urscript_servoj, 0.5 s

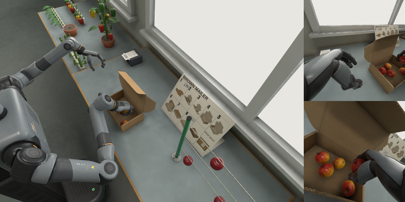R joints 47 35 -63 113 21 -91 82, 551 -18 901, 0 -1 -100, 99 -11 1, 27, tips 22 34 124, 27 80 127, 6 75 128, -12 33 94. L joints 6 54 13 109 85 -72 22, 551 339 1000, -5 -62 -79, -100 8 0, 49, tips 17 -14 123, 27 -79 125, 6 -80 125, -16 -80 121. Torso joints 647. Base. Camera 321 -651 1895, 34 50 -80, 84 -54 2
servoj([0.8236, 0.6178, -1.1009, 1.9640, 0.3630, -1.5934, 1.4352]) # right
rq_move(183) # right
set_thumb([0.022, 0.034, 0.124]) # right
set_index([0.027, 0.080, 0.127]) # right
set_middle([0.006, 0.075, 0.128]) # right
set_ring([-0.012, 0.033, 0.094]) # right
servoj([0.0966, 0.9456, 0.2238, 1.9021, 1.4912, -1.2608, 0.3778]) # left
rq_move(124) # left
set_thumb([0.017, -0.014, 0.123]) # left
set_index([0.027, -0.079, 0.125]) # left
set_middle([0.006, -0.080, 0.125]) # left
set_ring([-0.016, -0.080, 0.121]) # left
set_torso([0.647])
set_base([0.000, 0.000, 0.0000])

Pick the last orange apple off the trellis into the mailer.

servoj([0.8231, 0.5842, -1.1221, 1.9293, 0.3405, -1.5791, 1.4503]) # right
rq_move(222) # right
set_thumb([0.023, 0.042, 0.122]) # right
set_index([0.027, 0.076, 0.127]) # right
set_ring([-0.012, 0.034, 0.095]) # right
servoj([0.0964, 0.9451, 0.2240, 1.9011, 1.4919, -1.2608, 0.3766]) # left
rq_move(123) # left
set_thumb([0.017, -0.013, 0.123]) # left
set_index([0.027, -0.080, 0.125]) # left
set_ring([-0.016, -0.081, 0.121]) # left
set_base([0.000, 0.000, -0.0002])
